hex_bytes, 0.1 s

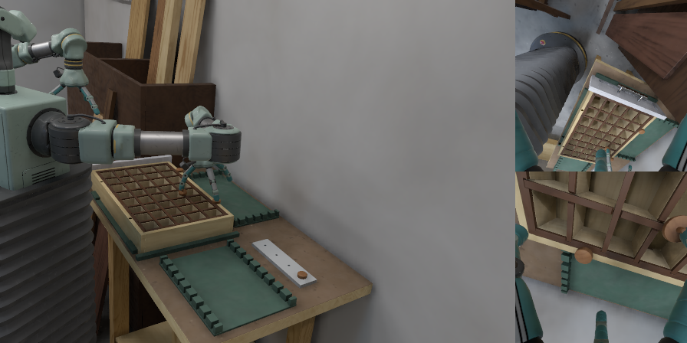R -94 614 1352, 20 98 -3, -32 9 94, 142, tips 0 -95 138, 84 52 135, -82 48 139. L -616 451 1578, 1 100 0, 0 0 100, 142, tips 0 109 127, 95 -55 129, -95 -55 129. Base. Camera 715, 4 37 93, 99 -11 0

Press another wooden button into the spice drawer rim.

7FD7F98018008008000008008008007F37EE80E800800800800800800800800800000800800800800800800800800800800800800
